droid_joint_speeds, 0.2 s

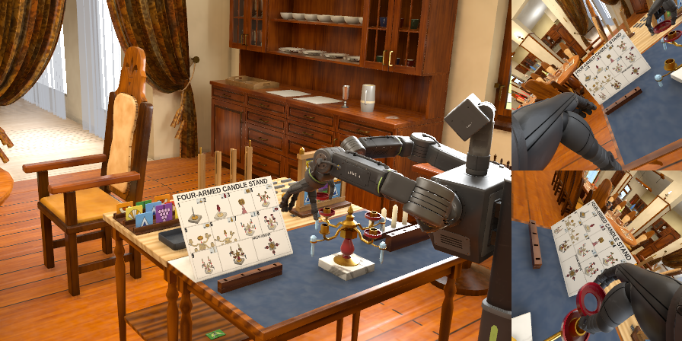R joints 100 12 -90 86 71 -68 52, 559 87 244, 0 0 -100, 88 47 0, 51, tips 13 8 105, 20 72 106, 5 72 105, -9 34 48, -18 34 44. L joints 52 127 -38 121 115 -58 6, 341 455 333, 0 0 -100, -100 0 0, 81, tips 13 10 103, 18 -89 104, 3 -90 105, -11 -90 102, -24 -88 86. Torso joints 690. Base. Camera -667 1678 918, 67 -69 -28, -71 -70 3

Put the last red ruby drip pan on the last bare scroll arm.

[0.04, -0.36, 0.02, 0.21, -0.08, -0.08, 0.31, 0.55, 0.000, 0.000, 0.000, 0.000, 0.000, 0.000, 0.000, 0.000, 0.000, 0.000, 0.000, 0.000, 0.000, 0.000, 0.000, 0.00, 0.00, 0.00, 0.01, 0.00, 0.00, 0.01, 0.00, 0.000, 0.000, 0.000, 0.000, 0.000, 0.000, 0.000, 0.000, 0.000, 0.000, 0.000, 0.000, 0.000, 0.000, 0.000, 0.001, 0.000, 0.000, 0.00]
